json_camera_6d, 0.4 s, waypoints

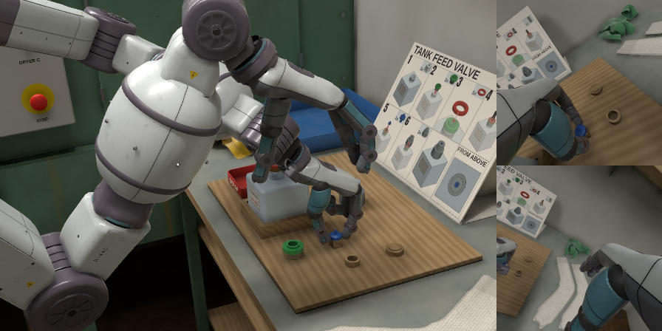R 87 -2 945, 8 90 42, 98 -15 13, 119, tips 21 -13 152, 30 130 154, 6 130 155. L 171 130 1314, 7 91 42, -94 20 -28, 12, tips 21 -35 153, 24 -79 155, 8 -55 79. Base. Camera 732, -7 -90 -43
{"right": {"position": [0.087, -0.002, 0.945], "rotation": [-0.181, -0.406, 0.896, 0.980, -0.149, 0.131], "gripper": 0.119, "thumb": [0.021, -0.013, 0.152], "index": [0.030, 0.130, 0.154], "middle": [0.006, 0.130, 0.155]}, "left": {"position": [0.171, 0.130, 1.314], "rotation": [0.333, 0.373, -0.866, -0.941, 0.199, -0.275], "gripper": 0.012, "thumb": [0.021, -0.035, 0.153], "index": [0.024, -0.079, 0.155], "middle": [0.008, -0.055, 0.079]}, "base": [0.000, 0.000, 0.000]}

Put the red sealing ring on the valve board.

{"right": {"position": [0.087, -0.002, 0.945], "rotation": [-0.182, -0.408, 0.895, 0.980, -0.147, 0.132], "gripper": 0.119, "thumb": [0.021, -0.013, 0.152], "index": [0.030, 0.130, 0.154], "middle": [0.006, 0.130, 0.155]}, "left": {"position": [0.167, 0.089, 1.295], "rotation": [0.342, 0.372, -0.863, -0.937, 0.205, -0.283], "gripper": 0.023, "thumb": [0.021, -0.026, 0.153], "index": [0.022, -0.089, 0.155], "middle": [0.008, -0.054, 0.089]}, "base": [0.000, 0.000, 0.000]}
